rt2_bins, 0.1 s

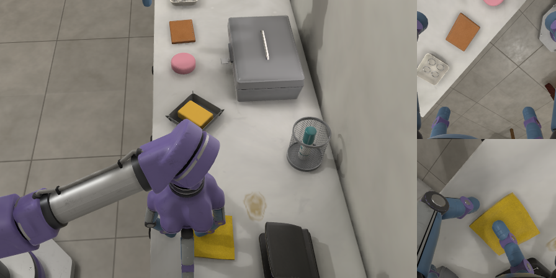R 624 -365 828, -5 1 -100, 96 -28 -5, 35, tips 0 -27 179, 146 0 157, 0 27 179, -146 0 158. L 738 224 1023, 0 0 -100, -36 -93 0, 195, tips 0 110 179, 110 0 179, 0 -110 179, -110 0 179. Camera 536 -744 1650, 20 56 -80, 94 -34 0

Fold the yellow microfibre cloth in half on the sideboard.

0 128 128 127 128 128 128 209 128 128 128 128 128 128 128 128 128 128 128 128 128 128 128 128 128 128 0 128 128 128 128 128 128 128 128 128 128 128 128
